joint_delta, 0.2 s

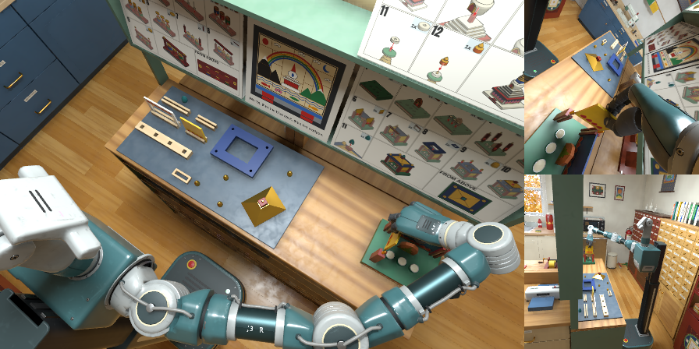R joints 93 67 -76 43 121 -109 -110, 509 -506 222, 20 8 -98, -7 100 6, 1, tips 15 37 124, 24 53 126, 7 53 125, -10 43 56, -22 42 51. Torso joints 697. Base. Camera 183 -367 1027, 30 26 -92, 57 -82 -5

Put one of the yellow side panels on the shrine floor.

R489504502507503509498499t501509497i499496498m499496498r500500500l501500500 B500500500
